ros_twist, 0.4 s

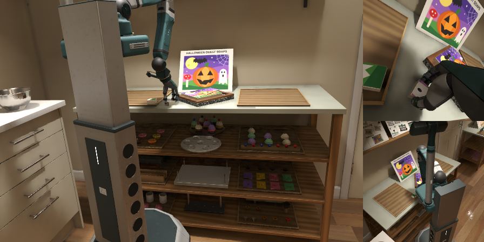R 388 16 24, -12 8 -99, 99 -12 -13, 39, tips 15 19 124, 21 73 126, 4 73 125. Base. Camera -831 -954 402, 77 56 -31, 57 -82 -6

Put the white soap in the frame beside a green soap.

twist: {linear: {x: 0.009, y: -0.007, z: 0.108}, angular: {x: 0.00, y: 0.00, z: -0.02}}
gripper: {position: 0.025}
thumb: {thumb_x: 0.000, thumb_y: 0.000, thumb_z: 0.000}
index: {index_x: 0.000, index_y: 0.000, index_z: 0.000}
middle: {middle_x: 0.000, middle_y: 0.000, middle_z: 0.000}
cmd_vel: {linear: {x: 0.000, y: 0.000}, angular: {z: 0.000}}
